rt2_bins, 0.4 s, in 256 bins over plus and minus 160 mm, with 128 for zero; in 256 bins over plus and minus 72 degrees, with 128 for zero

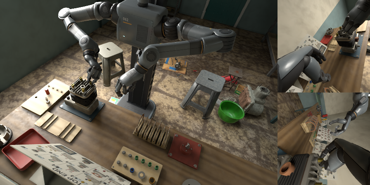R 499 -73 197, 70 4 -71, 17 96 22, 0, tips 12 35 122, 24 54 123, 6 45 64, -13 42 57. L 505 146 243, 0 0 -100, -83 56 0, 47, tips 17 -15 124, 26 -78 125, 6 -78 125, -13 -40 66. Base. Camera 1014 398 832, -65 -24 -72, -43 90 9

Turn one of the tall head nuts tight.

0 128 127 129 128 128 122 255 129 128 128 128 128 128 128 128 128 128 128 128 128 128 128 128 128 128 129 128 128 128 128 128 128 128 128 128 128 128 128 128 128 128
